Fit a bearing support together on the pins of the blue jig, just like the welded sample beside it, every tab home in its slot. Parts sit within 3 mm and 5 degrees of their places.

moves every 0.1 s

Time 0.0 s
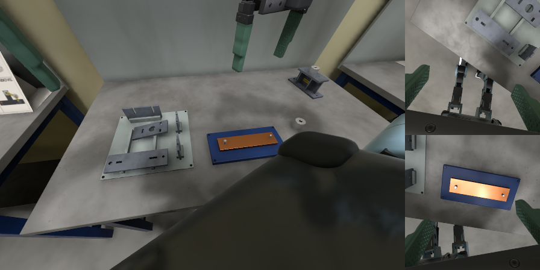C552 R527535325500600500586500552110e599485298 L438527282499600500585501552110e393495224 E468552

hold
B500499499
B499496497
B499492494
B498487490
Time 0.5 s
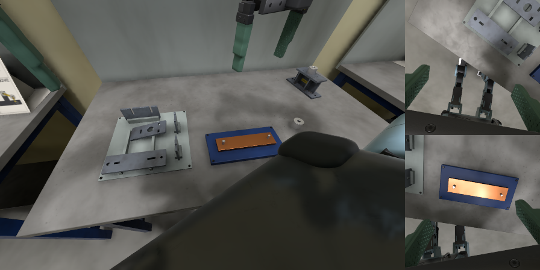C552 R527534325500600500586500552110e599485298 L438527282499600500585501552110e393495224 E468552

B497483487
B497479484
B496476481
B495473478
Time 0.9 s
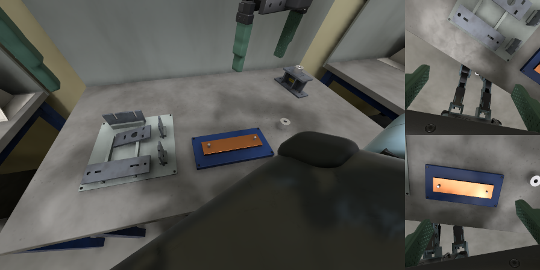C552 R527535325500600500585500552110e599485298 L438527282499600500585501552110e393495224 E468552

B495470476
B495468475
B494466473
B494464472
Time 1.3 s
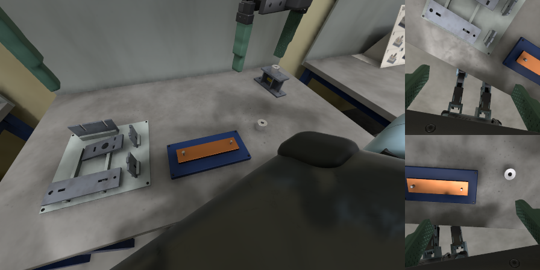C552 R527535325500600500585500552110e599485297 L438527282499600500585501552110e393495224 E468552

B494463471
B493462470
B493461469
B493462470
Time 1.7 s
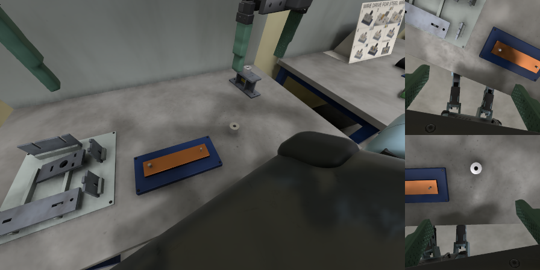C552 R527535325500600500585500552110e599485298 L438527282499600500585501552110e393495224 E468552

B494463471
B494464471
B494465472
B494467474
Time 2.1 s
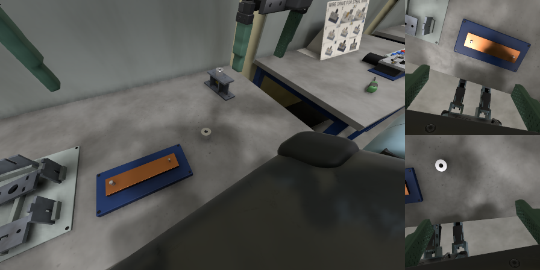C552 R527535325500600500585500552110e599485297 L438527282499600500585501552110e393495224 E468552

B495469476
B496472478
B496476481
B496479484
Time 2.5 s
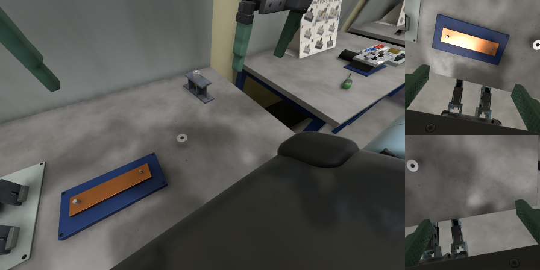C552 R527535325500600500585500552110e599485297 L438527282499600500585501552110e393495223 E468552

B497483487
B498487489
B499491492
B499495496
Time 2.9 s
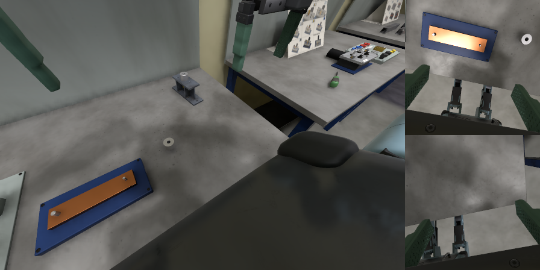C552 R527535325500600500585500552110e599485298 L438527282499600500585501552110e393495224 E468552

hold
hold
hold
hold
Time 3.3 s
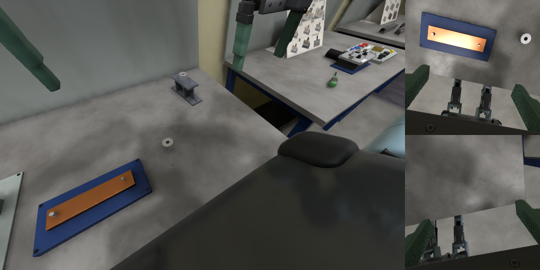C552 R527535325500600500585500552110e599485298 L438527282499600500585501552110e393495224 E468552

hold
hold
hold
E501500
E514498
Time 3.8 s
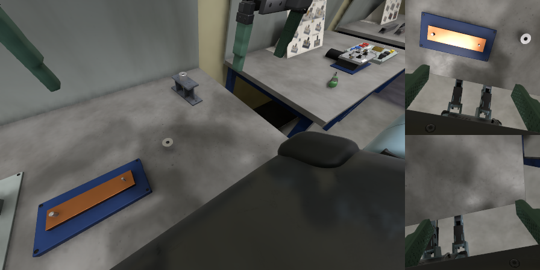C552 R528535325500600500586500552110e599485297 L438527282499600500585501552110e393495224 E468552

E539494
E572489
E604484
E630481
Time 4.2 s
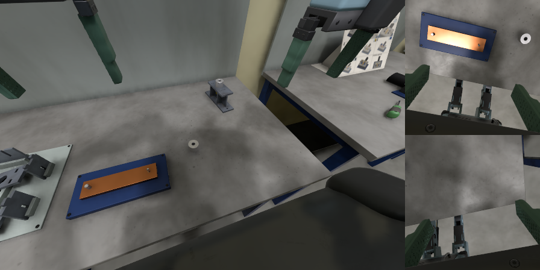C549 R555535311500600500597500523110e614485262 L456528298499600500597501523110e395496256 E486549

E644478
E646478
E635480
E614483
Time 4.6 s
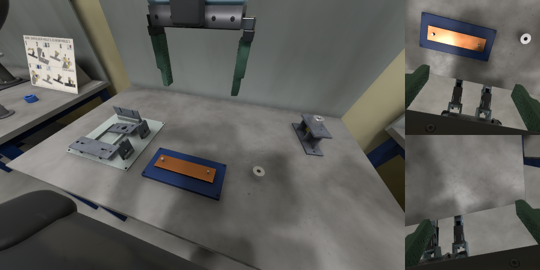C544 R590537262500600500593500463110e610487188 L501529308499600500593501463110e428497309 E521544

E582488
hold
hold
hold
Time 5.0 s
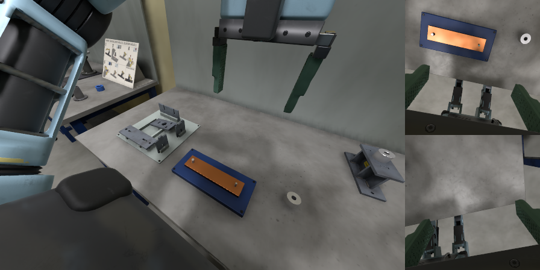C542 R594538241500600500583500444110e598488165 L518530305499600501583501444110e446498322 E534542

hold
hold
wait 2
L494503504500503500500
L487507508500506500493
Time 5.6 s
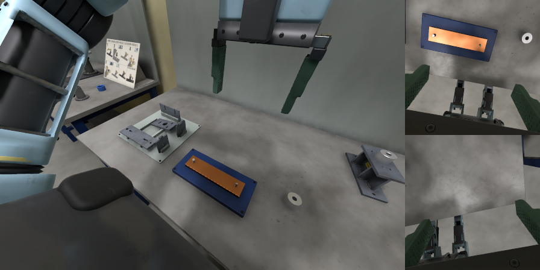C542 R594538241500600500582500443110e598488164 L516531306500600501581501441109e445498323 E534542

L477513513500510500500
L470517518500514500494
L464520522500517500500
L462521523500518500495e460523510
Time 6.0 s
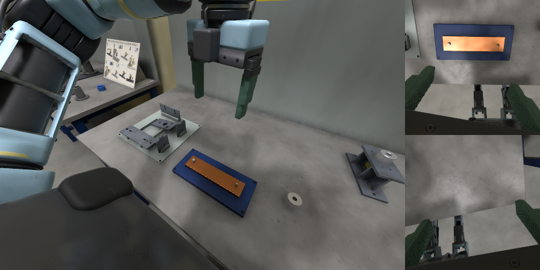C542 R594538241500600500582500443110e598488164 L503538314500600501566501425092e433507328 E534542

L461522523500518500500e458523506
L461522523500518500494e459525504
L460522524500518500500e460526501
L461521524500519500495
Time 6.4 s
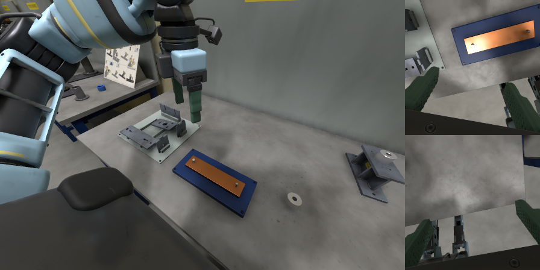C542 R594538241500600500582500443110e598488164 L486548324501600501544500410081e415517330 E534542

L461522523500519500500
L461522523500518500497
L461522524500518500500
L461522524501519500500
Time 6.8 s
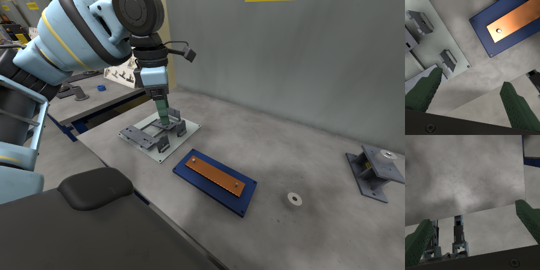C542 R594538241500600500582500443110e598488164 L469557335501600500517500402078e399529327 E534542

L461522524501519500500
L462521523501518500500
L462521524500518500500
L461522524500519500500
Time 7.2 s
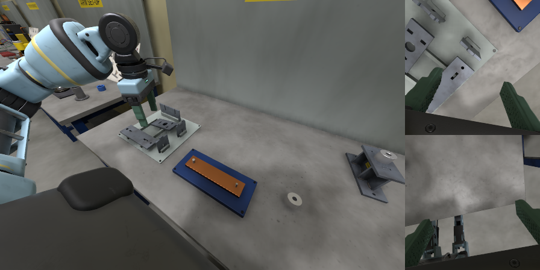C542 R594538241500600500582500443110e598488164 L452567345501600499490500401078e385537319 E534542

L461522524501519500500
L461522524501518500500
L461522524501518500500
L462521524501518500500
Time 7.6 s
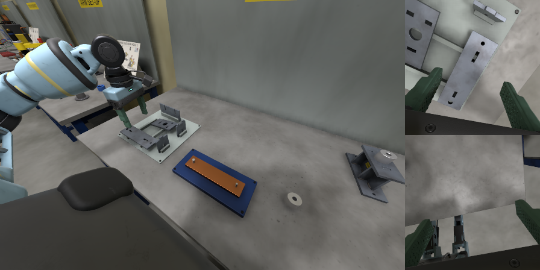C542 R594538241500600500582500443110e598488164 L435576355501600499463500407078e376542311 E534542

L464520522501517500500
L468518519501515500500
L476513514501512501500
L485508510501508501500
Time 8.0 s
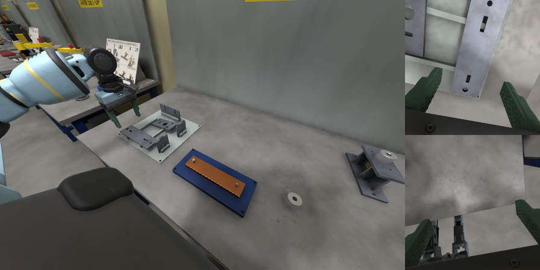C542 R594538241500600500582500443110e598488164 L423583362500600500445500416078e372544307 E534542

L493504505
hold
hold
hold
L504507497
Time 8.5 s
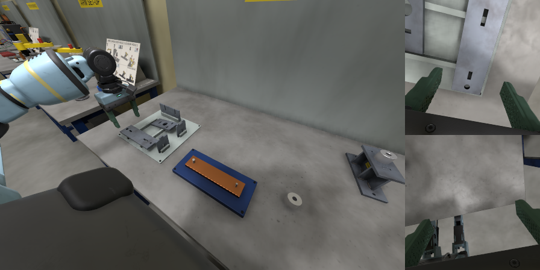C542 R594538241500600500582500443110e598488164 L421584363500600500444500417078e371544306 E534542

L509514494
L512521492500500501500
L514525491
L511527492
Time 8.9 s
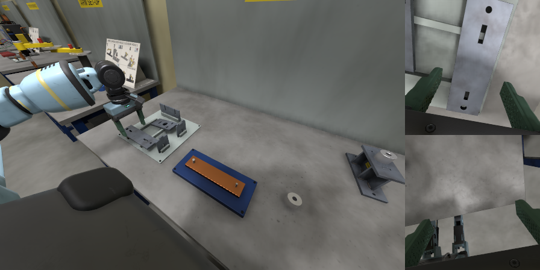C542 R594538241500600500582500443110e598488164 L427593359499600500444499417078e371545306 E534542

L506525495
L502521498500500500500
L501517499
L500510500
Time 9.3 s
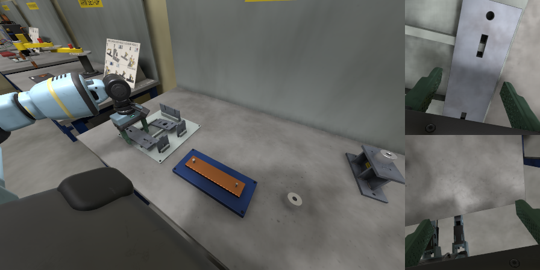C542 R594538241500600500582500443110e598488164 L428602358498600500444499417078e371546306 E534542

hold
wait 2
L500500500500500500460
L500500500500500500460
L500500500500500500460
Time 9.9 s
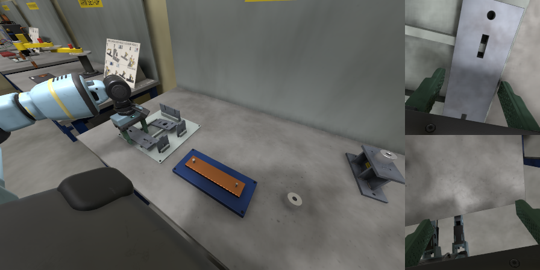C542 R594538241500600500582500443110e598488164 L428602359499600500444499417064e371546306 E534542

L500500500500500500460
L500500500500500500490
L500500500500500500490
L500500500500500500490
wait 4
L500492500
L500483500
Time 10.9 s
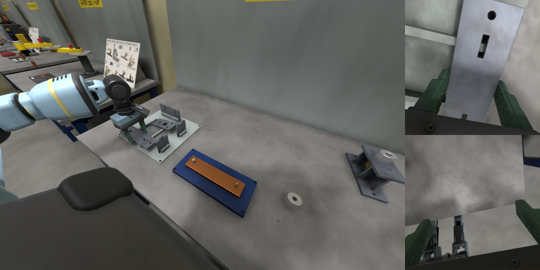C542 R594538241500600500582500443110e598488164 L428602358498600500444499417058e371546306 E534542

L501471499
L503462498
L511462493
L521469487
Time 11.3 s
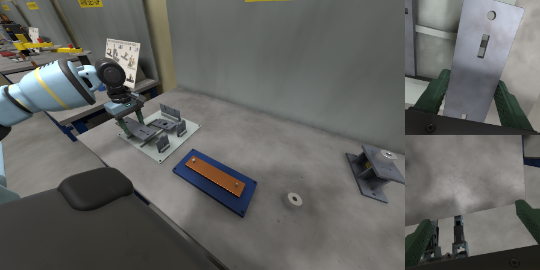C542 R594538241500600500582500443110e598488164 L430588357499600500444500417058e372544307 E534542

L533481480500501501500
L541491475
L545498473
Re500500500 L545499473499500500500e521495520
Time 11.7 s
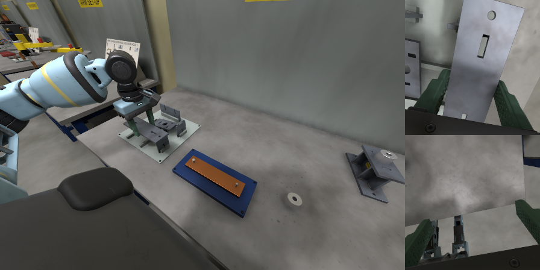C542 R594538241500600500582500443110e598488164 L446584348498600501444500417058e379544314 E534542

L545499473
L545498473
L545499472
L544499473
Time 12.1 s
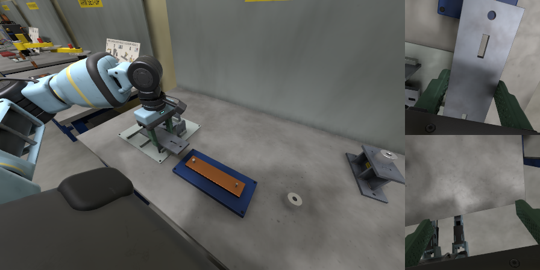C542 R594538241500600500582500443110e598488164 L465584336498600500444499417058e391542324 E534542

L544499473e540495522
L544499473e541492520
L545499473
L544499473
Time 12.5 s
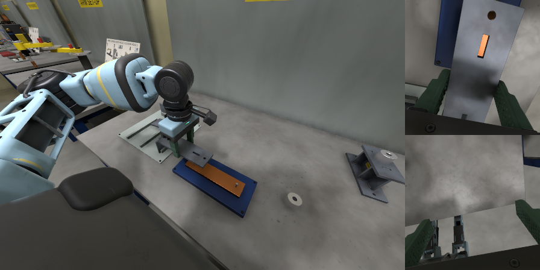C542 R594538241500600500582500443110e598488164 L485585324499600501443500417058e409540333 E534542

L543499474
L540500476500500500500
L532506481e539497505
L522513487
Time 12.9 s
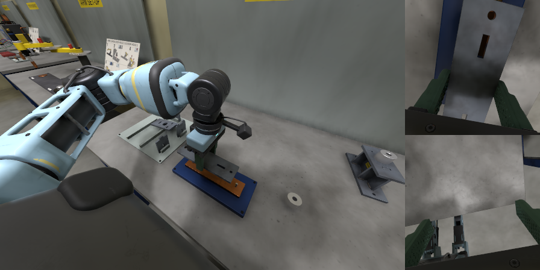C542 R594538241500600500582500443110e598488164 L502587314498600500444499417058e429539337 E534542

L511515493
L504514497
L500507500
L500501500
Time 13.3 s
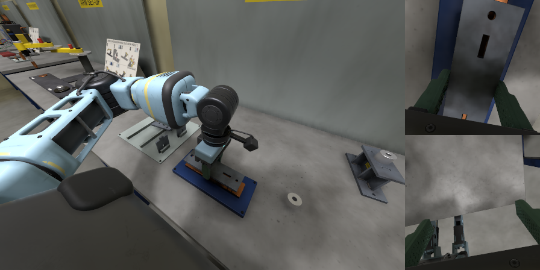C542 R594538241500600500582500443110e598488164 L505593312499600500443499418058e433542337 E534542

hold
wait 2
L500500500
L502502500
L502504501
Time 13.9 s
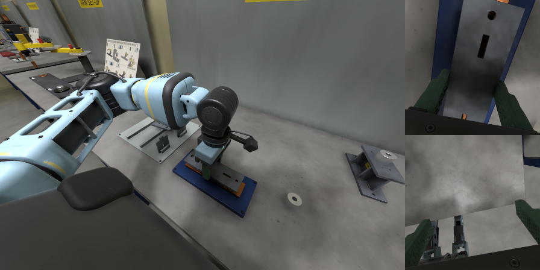C542 R594538241500600500582500443110e598488164 L505594312499600500443500418058e433542337 E534542

L502504501
L502503500
L501503500
L500503500
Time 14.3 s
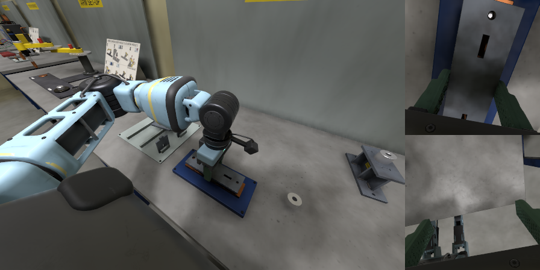C542 R594538241500600500582500443110e598488164 L506596312499600500443500418058e433544337 E534542

L500504500
L500504500
L500505500500500500500
L500504500
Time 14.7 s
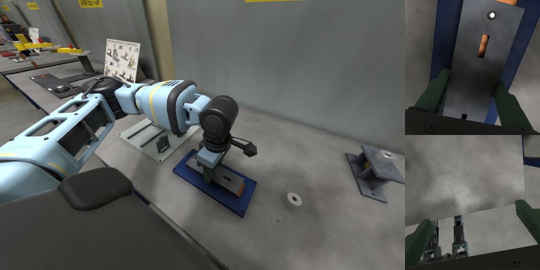C542 R594538241500600500582500443110e598488164 L506599313499600500444499417058e433545338 E534542

L500504500
L500503500
L500503500
L500503500
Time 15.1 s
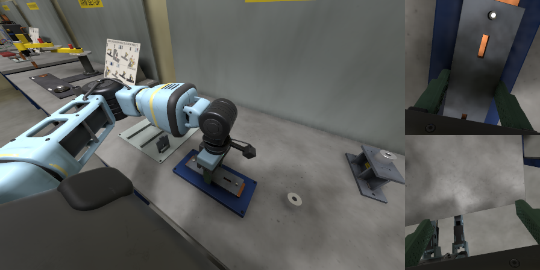C542 R594538241500600500582500443110e598488164 L506600313500600501444500417058e433546338 E534542

hold
hold
L500502500500500501518
L500500500
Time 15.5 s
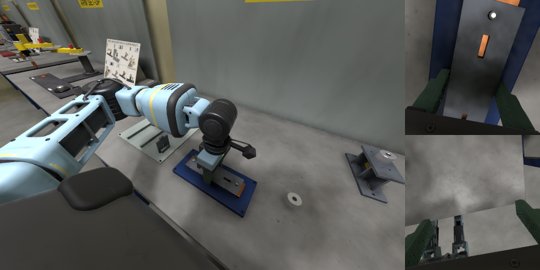C542 R594538241500600500582500443110e598488164 L506600313500600501444501417060e433546338 E534542

hold
hold
hold
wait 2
L499491500
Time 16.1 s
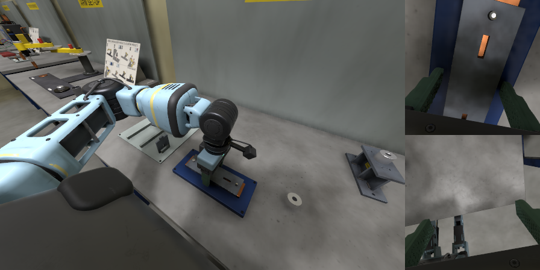C542 R594538241500600500582500443110e598488164 L506600313499600501444500417076e434546338 E534542

L498482502500498500496
L495475509500490500500
L490473518500481500490e486483498
L485480527500471500500
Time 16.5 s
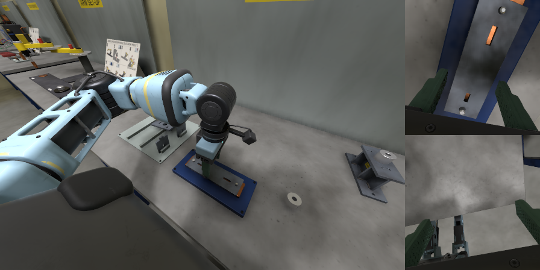C542 R594538241500600500582500443110e598488164 L504591317499600501456500410062e430541337 E534542

L482489533500465500492
L480495536499462500500
L480496536500461499491
L480496536500461500500
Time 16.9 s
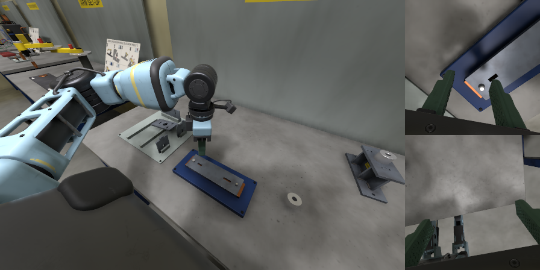C542 R594538241500600500582500443110e598488164 L495587331499600500510500401045e419540336 E534542

L480496536500461500492e480498495
L480497536500461500500e483496495
L480497536501462500493
L480496536501462500500
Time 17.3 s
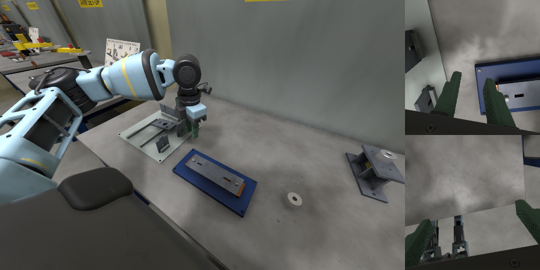C542 R594538241500600500582500443110e598488164 L488586345499600499558500418031e411539333 E534542

L480496537500461500500
L480497537500461500500
L480497536500461500500
L480497536501461500500e497497499
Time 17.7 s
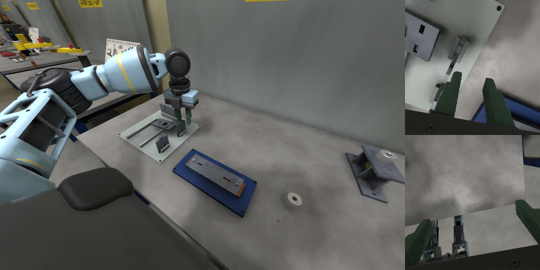C542 R594538241500600500582500443110e598488164 L478584363500600500596500471030e408540332 E534542

L480496537501461500500e498495499
L480496537501462500500
L480497536500462500500
L480497536500461501500
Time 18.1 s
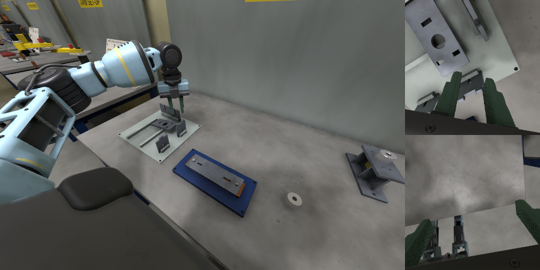C542 R594538241500600500582500443110e598488164 L469583379500600500596500528030e408539332 E534542

L480497536500462501500
L481497534501464500500
L483497530501468500500e510495503
L487497523501476500500
